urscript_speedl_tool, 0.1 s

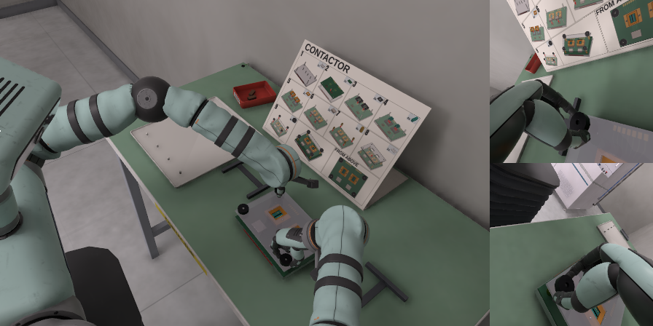R 88 729 440, 0 100 0, -80 0 60, 12, tips 13 21 105, 13 56 105, 5 36 58. L 87 727 646, 0 100 0, -5 0 -100, 14, tips 13 -20 104, 13 -56 105, 6 -37 60. Base. Camera 1647, 0 70 71, 100 0 0

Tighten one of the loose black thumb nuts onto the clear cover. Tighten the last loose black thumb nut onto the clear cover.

speedl(in_tool([0.000, 0.000, 0.000, 0.00, 0.00, 0.79]), a=5) # right
rq_move(255) # right
set_thumb([-0.010, -0.039, 0.010]) # right
set_index([-0.012, 0.050, 0.010]) # right
set_middle([0.000, 0.000, -0.016]) # right
speedl(in_tool([0.000, 0.000, 0.000, 0.00, 0.00, 0.79]), a=5) # left
rq_move(255) # left
set_thumb([0.000, -0.018, -0.011]) # left
set_index([0.001, 0.022, -0.003]) # left
set_middle([0.000, -0.001, -0.016]) # left
set_base([0.000, 0.000, 0.00])
